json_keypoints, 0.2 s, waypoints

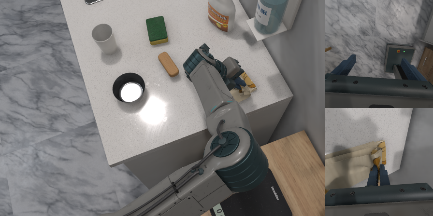R 433 -802 951, -13 -59 -80, 11 -81 58, 5. L 450 377 1107, 0 0 -100, 0 -100 0, 110. Camera 22 -526 1947, 40 -2 -92, -33 -94 -12
{"right": {"points": [449.2, -731.6, 1046.9, 431.9, -792.0, 943.9, 434.5, -811.9, 958.1]}, "left": {"points": [449.8, 377.5, 1226.7, 449.7, 312.5, 1106.7, 449.8, 442.5, 1106.7]}}

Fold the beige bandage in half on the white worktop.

{"right": {"points": [449.4, -731.6, 1046.6, 430.8, -782.0, 936.5, 436.1, -822.1, 965.0]}, "left": {"points": [449.8, 377.5, 1226.7, 449.7, 312.4, 1106.7, 449.8, 442.4, 1106.6]}}
